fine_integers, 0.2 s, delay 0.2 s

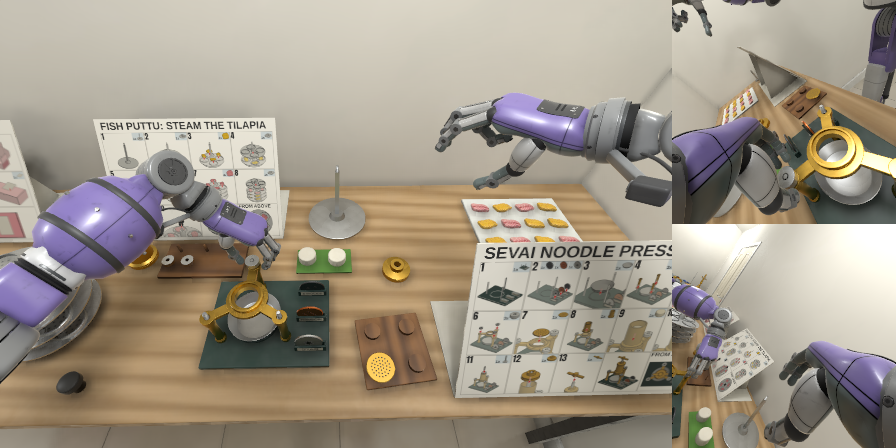R 449 -182 362, 32 39 -86, 56 66 50, 60, tips 15 10 124, 24 85 125, 7 85 125, -10 40 66. L 447 167 125, 0 1 -100, 7 100 1, 36, tips 15 -21 124, 23 -73 125, 5 -72 125, -10 -42 59. Base. Head 0 48. Camera 98 1 621, 67 0 -74, 0 -100 0
44883,-18240,36235,9893,26988,7284,5991,1505,973,12441,2385,8464,12550,654,8464,12544,-1001,4003,6605,44656,16670,12467,-1144,-31386,-152,3590,1488,-2120,12358,2332,-7256,12474,537,-7163,12470,-983,-4225,5944,0,0,0,-7,8383

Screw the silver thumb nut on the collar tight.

44910,-18296,36217,9902,26988,7269,5945,1504,972,12440,2388,8481,12550,657,8468,12541,-1001,4026,6569,44583,16684,12409,12686,-28691,-56,3794,1481,-2030,12439,2331,-7285,12566,632,-7249,12562,-982,-4046,6541,12,-10,0,-8,8371
